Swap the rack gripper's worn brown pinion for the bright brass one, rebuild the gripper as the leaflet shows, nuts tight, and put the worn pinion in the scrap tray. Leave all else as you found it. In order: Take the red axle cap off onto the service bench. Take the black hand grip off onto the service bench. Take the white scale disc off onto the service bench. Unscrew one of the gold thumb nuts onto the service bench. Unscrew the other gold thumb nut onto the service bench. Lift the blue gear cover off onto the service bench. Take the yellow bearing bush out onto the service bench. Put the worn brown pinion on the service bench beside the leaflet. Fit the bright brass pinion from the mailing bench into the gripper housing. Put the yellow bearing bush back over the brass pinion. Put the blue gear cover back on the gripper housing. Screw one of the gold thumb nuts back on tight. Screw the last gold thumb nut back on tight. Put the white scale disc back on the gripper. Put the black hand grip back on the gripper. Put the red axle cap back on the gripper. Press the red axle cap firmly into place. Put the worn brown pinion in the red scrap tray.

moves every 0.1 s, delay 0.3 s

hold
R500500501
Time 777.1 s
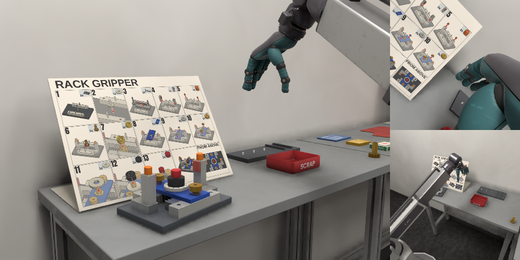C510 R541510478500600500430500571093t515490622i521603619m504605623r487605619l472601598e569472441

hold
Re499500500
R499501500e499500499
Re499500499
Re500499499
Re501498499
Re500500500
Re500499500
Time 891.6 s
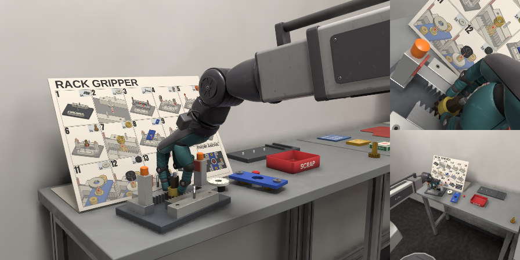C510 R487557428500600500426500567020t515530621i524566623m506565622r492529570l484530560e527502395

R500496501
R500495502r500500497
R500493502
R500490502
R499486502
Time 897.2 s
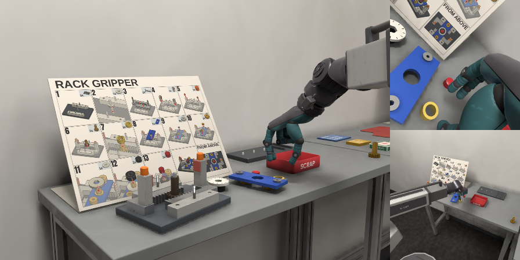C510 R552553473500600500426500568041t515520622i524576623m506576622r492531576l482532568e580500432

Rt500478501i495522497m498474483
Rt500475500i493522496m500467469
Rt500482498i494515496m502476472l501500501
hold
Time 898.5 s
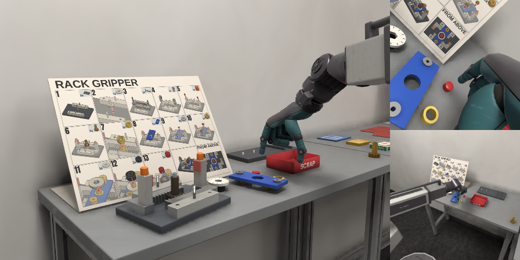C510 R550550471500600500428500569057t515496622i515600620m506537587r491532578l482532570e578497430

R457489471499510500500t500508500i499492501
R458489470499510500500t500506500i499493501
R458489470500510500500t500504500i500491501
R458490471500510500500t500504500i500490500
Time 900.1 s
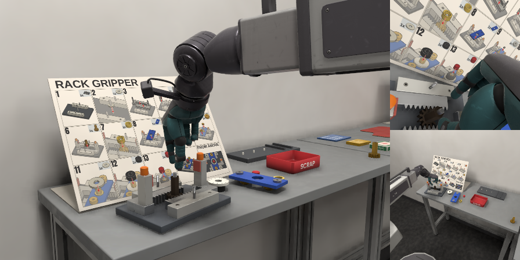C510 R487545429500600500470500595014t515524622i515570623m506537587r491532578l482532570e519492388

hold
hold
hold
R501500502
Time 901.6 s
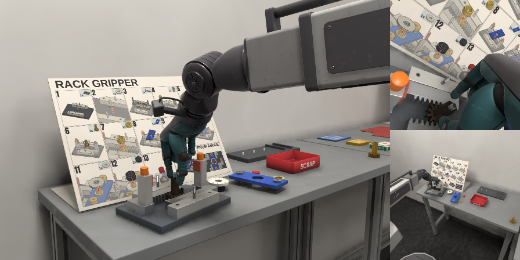C510 R487552429500600500452500588013t515525622i515569623m506536587r491531578l482532570e522498390

hold
hold
R500500501
Rt500502500i499502500
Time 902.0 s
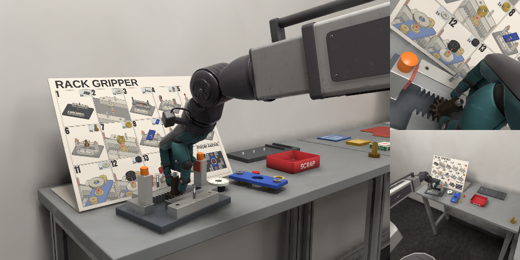C510 R487556429500600501442500582013t515525622i515569623m506536587r491531578l482532570e524501392

Rt500505500i499499500
R500500500499499500500i500498500
Rt500504500
R500500501500500500500t500504500i500498500
Rt500504500i500498500
Rt500504500
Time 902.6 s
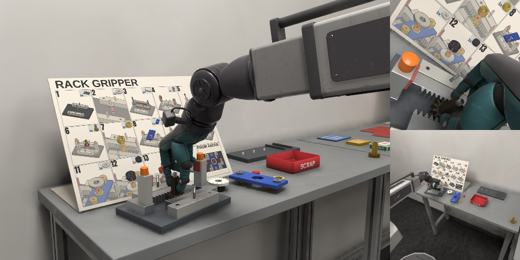C510 R487556428500600500442500581008t515529622i515568623m506536587r491531578l482532570e525501392

Rt500504500i500497500
Rt500499500
Rt500498500i500497500
Ri501496500
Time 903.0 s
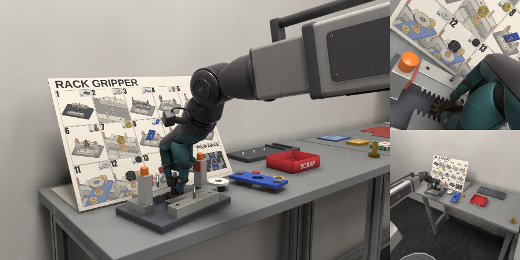C510 R487556429500600500442500582004t515533622i515566623m506536587r491531578l482532570e525501392

Ri501495499
Ri501495499
Ri500499500
Rt501510497i501493498m500500499r500500499l501500500
Rt502522492i503481494m500498496r500499496l501499497
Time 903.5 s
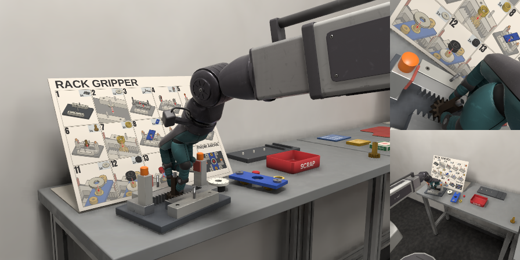C510 R487556429500600500442500582003t515531622i516561622m506536587r491531578l482532570e524501392

Rt504531485i505470487l502499496
Ri506470487m500498496r500499496
Rt504530485i505469486m500498496r500499496l502500496
Ri506469486m500498496r500499496l501499496
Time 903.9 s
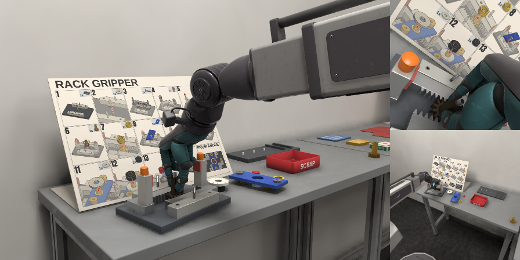C510 R487556429500600500442500582000t515534622i516559622m506535585r491531576l482532568e524501392

Rm500499496r500499496l501499496
Rm501499496r500499496l501499496
Rm501499496r500499496l501500497
R500499501m500499496r500499496l501500497
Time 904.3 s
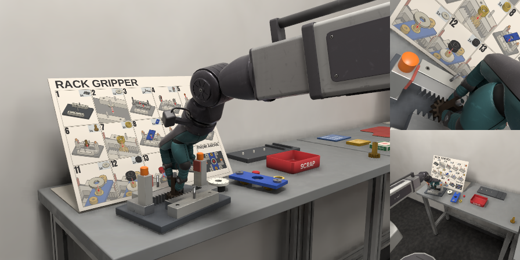C510 R487556429500600500442500582000t515534621i516559622m506533580r492530573l483531564e524501392

R500498501m500499496r500499496
R500496501
R501494501m500500497r500500497l500501499
R501493501
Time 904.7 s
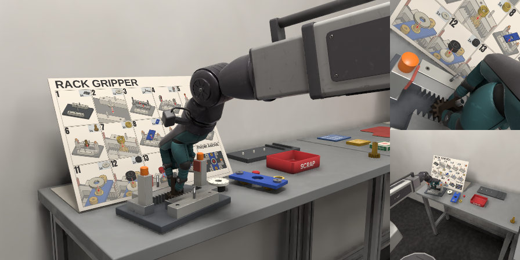C510 R487555429500600500442500582000t515534622i516559622m507532575r492528568l484530559e524501392

R500491501
R500488501m500501498r500501498
R501486501
R501485501
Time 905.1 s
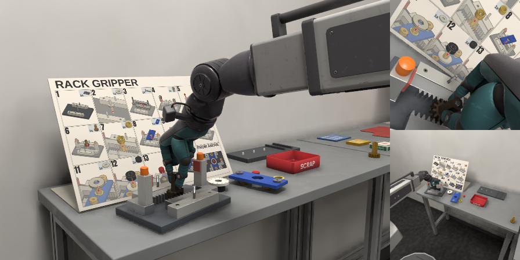C510 R487554429500600500442500582000t515534622i516559622m507532572r492528566l483531557e525499392

R500484501
R500484501
R500484501
R500485500
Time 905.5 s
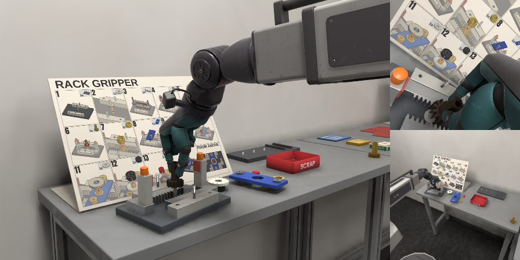C510 R487547429500600500442500582000t514534622i516559622m507532570r492529565l483531557e525495392

R500486500
R500490501
hold
hold
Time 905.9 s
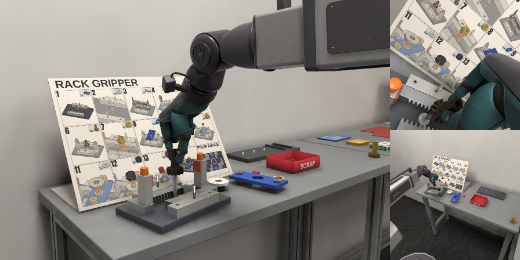C510 R487541429500600500442500582000t514534622i516559622m507532570r492529565l483531557e525490391

hold
R503490505500501500500
R507481511500503500500
R515480524499506500500
R523486537499508500500
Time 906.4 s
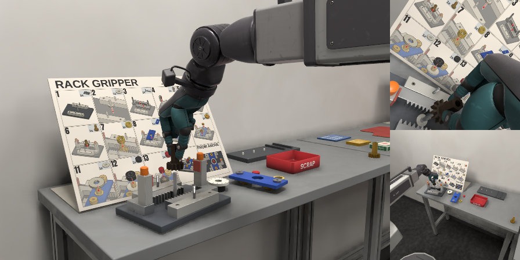C510 R487539429500600500442500582000t514534622i516559622m507533570r492529565l483531557e525488391

R528492545500510500500
R530497548500511500500
R530499548500511500500
R529500549500511500500t506530484r500500498
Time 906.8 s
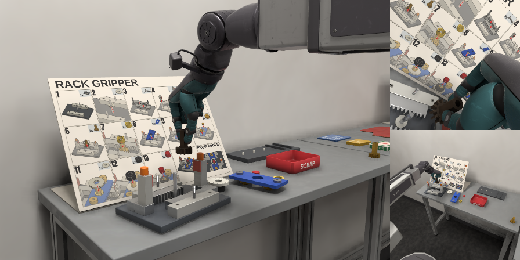C510 R493532438500600499448501586000t514534622i516559622m507533570r492529565l483531557e528482398

R528501548501512500500
R527502548501512500500
R528504547501511499500
R529507547500511499500
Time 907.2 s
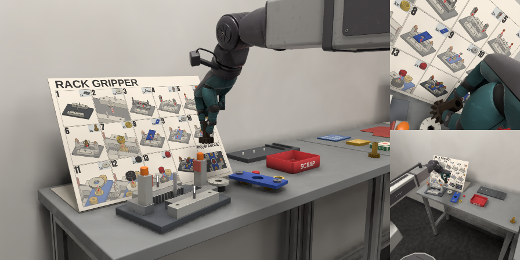C510 R505531457499600499462501593000t514534622i516559622m507533570r492529565l483531557e535481414

R528512546500511500500
R526518544501511500500
R523527540501510500500
R520535534501508500500
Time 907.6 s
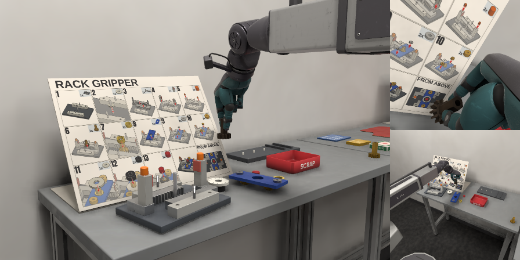C510 R517533477499600499478501598000t515535621i516559622m507533570r492529565l483531557e540482430

R515542525501506500500
R508544516
R503536508500502500500
R501524502
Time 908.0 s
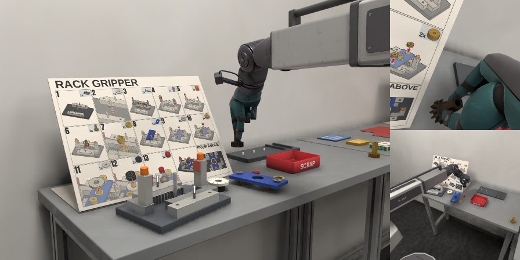C510 R527543494498600499492501600000t515535621i516559622m507533570r492529565l483531557e545491445

R500514500
R500510500
hold
R500501500
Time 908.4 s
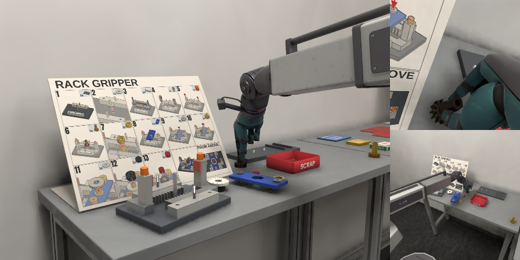C510 R530558499498600499496501600000t515535621i516559622m507533570r492529565l483531557e546504449

hold
hold
Rt503516494i503484495r500500499
R500500500500499500500t500499500i500499500r500500501
Ri500501500r499500500
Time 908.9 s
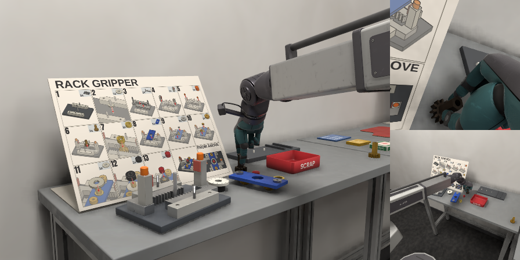C510 R530561498498600499496501600000t515535621i516559622m507533570r492529565l483531557e546506449

R500500500500500500500r500500499
Rt500500499r500500499
R500497501i499501500
R500488500t500496500i499505501m500500501r500500501
R501479500t501493500i499509501m500501508r500500504l500500502
R507479502t500492501m500501506r499502509l499500509
